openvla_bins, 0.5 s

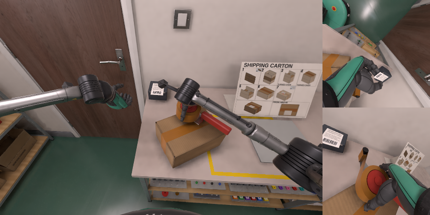R 125 12 605, 2 67 74, 56 -62 55, 96, tips 16 -14 122, 22 113 120, 5 105 126, -13 100 121, -27 99 104. L -170 -72 579, 19 -55 81, 4 -82 -57, 28, tips 15 -25 124, 21 -68 125, 4 -68 126, -12 -69 122, -28 -71 109. Base. Head 0 45. Camera 1429, 0 -69 -72

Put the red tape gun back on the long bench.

139 101 144 127 104 107 247 128 128 128 128 128 128 128 128 128 128 128 128 128 128 128 161 118 144 134 125 122 103 128 132 128 128 124 128 128 124 128 128 124 128 128 124 128 128 128 128 128 128
